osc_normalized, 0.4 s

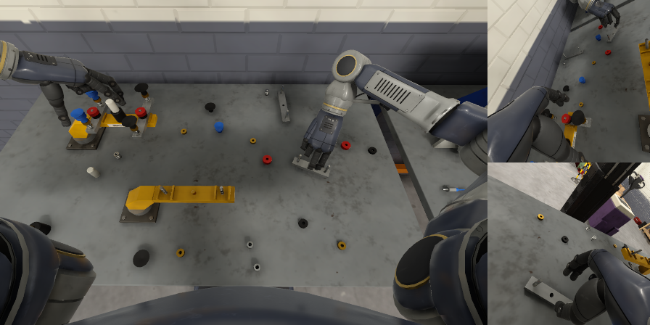R 413 -211 74, 0 0 -100, -90 43 0, 44, tips 15 18 124, 24 77 126, 6 77 125, -10 40 66, -22 39 60. L 432 333 243, 0 0 -100, -58 82 0, 96, tips 15 12 123, 23 -106 124, 6 -106 125, -10 -40 66, -21 -39 60. Base. Head 0 60. Camera 100 1 589, 50 0 -87, 0 -100 0

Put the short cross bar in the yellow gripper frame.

[0.009, -0.006, -0.230, 0.000, 0.000, 0.000, 0.08, 0.000, 0.000, 0.000, 0.000, 0.000, 0.000, 0.000, 0.000, 0.000, 0.000, 0.000, 0.000, 0.000, 0.000, 0.000, 0.000, 0.000, 0.000, 0.000, 0.000, 0.000, -1.00, 0.000, 0.000, 0.000, 0.000, 0.000, 0.000, 0.000, 0.000, 0.000, 0.000, 0.000, 0.000, 0.000, 0.000, 0.000, 0.000, 0.000, 0.000, 0.000, 0.000]
